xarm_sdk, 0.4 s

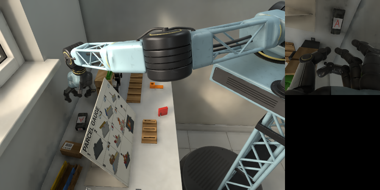R 669 556 167, 24 -2 -97, 52 84 12, 10, tips 0 -17 176, 30 67 179, 0 17 178, -30 -25 119. Base. Camera -110 814 840, 57 -48 -67, -65 -76 0
arm.set_servo_cartesian([669.1, 555.9, 167.0, 173.2, 12.2, 146.7])
arm.set_gripper_position(58)
arm.move_thumb(0.0, -16.8, 175.5)
arm.move_index(30.3, 67.1, 178.5)
arm.move_middle(0.0, 16.9, 178.0)
arm.move_ring(-30.3, -25.4, 118.6)
base.move(0.0, 0.0, 0.0)

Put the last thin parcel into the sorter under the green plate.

arm.set_servo_cartesian([659.9, 575.6, 134.2, 172.3, 12.1, 144.8])
arm.set_gripper_position(53)
arm.move_thumb(0.0, -16.0, 175.3)
arm.move_index(30.3, 66.7, 178.6)
arm.move_middle(0.0, 17.1, 178.0)
arm.move_ring(-30.3, -25.5, 118.9)
base.move(0.1, 0.0, 0.0)
